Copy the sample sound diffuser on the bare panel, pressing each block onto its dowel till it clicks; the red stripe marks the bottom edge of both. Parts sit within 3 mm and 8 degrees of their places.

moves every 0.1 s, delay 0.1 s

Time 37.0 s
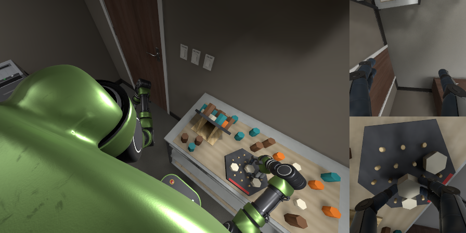C557 R615692281488599499484497401037t500474644i512529646m488528646e555657210 L435691399494597523425511434126t500575645i512426647m488426647e461650313

hold
hold
R500500499
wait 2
R500502500499498500500
R501504500498496500500
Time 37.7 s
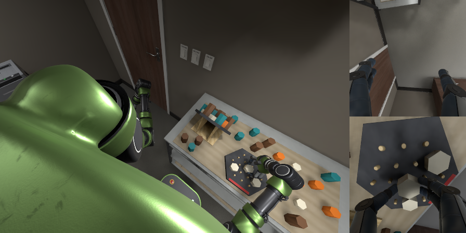C557 R615694282489599499485497401037t500474644i512529646m488528646e555657210 L435691399494597523425511434126t500575645i512426647m488426647e461650313

R501509500
R501513500t500525491i500476492
R500517499
R500517499
R500512499
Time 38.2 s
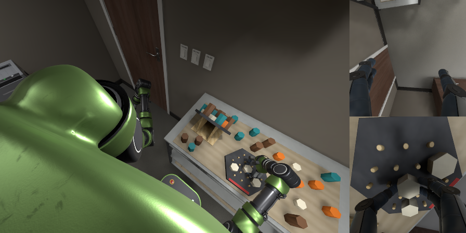C557 R615699282489599497488495401037t500474644i512528646m488528646e555657210 L435691399494597523425511434126t500575645i512426647m488426647e461650313

R500507499
hold
hold
R499505499500500500500
hold
R499503498t500513496i500488497m500488497
